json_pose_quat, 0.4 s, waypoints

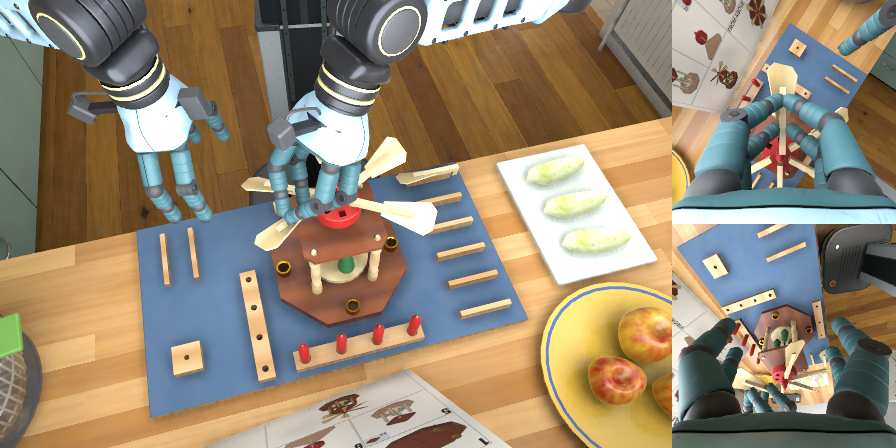R 509 -140 243, 3 18 -98, -99 14 0, 99, tips 19 -58 131, 19 58 131, -19 58 131, -19 -58 131. L 568 -22 248, 31 -37 -87, -74 -67 2, 0, tips 19 5 131, 19 -6 132, -19 -11 130, -19 8 130. Base. Camera 886 -4 738, -51 4 -86, 8 100 0
{"right": {"position": [0.509, -0.140, 0.243], "rotation": [0.068, -0.652, 0.753, 0.057], "gripper": 0.099, "thumb": [0.019, -0.058, 0.131], "index": [0.019, 0.058, 0.131], "middle": [-0.019, 0.058, 0.131], "ring": [-0.019, -0.058, 0.131]}, "left": {"position": [0.568, -0.022, 0.248], "rotation": [0.113, 0.885, -0.392, 0.223], "gripper": 0.000, "thumb": [0.019, 0.005, 0.131], "index": [0.019, -0.006, 0.132], "middle": [-0.019, -0.011, 0.130], "ring": [-0.019, 0.008, 0.130]}, "base": [0.000, 0.000, 0.000]}

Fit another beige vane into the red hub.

{"right": {"position": [0.509, -0.139, 0.243], "index": [0.019, 0.057, 0.131], "middle": [-0.019, 0.057, 0.131]}, "left": {"position": [0.570, -0.022, 0.235], "rotation": [0.113, 0.886, -0.389, 0.227], "thumb": [0.019, -0.004, 0.127], "index": [0.019, 0.007, 0.125], "middle": [-0.019, -0.001, 0.126], "ring": [-0.019, -0.002, 0.125]}}
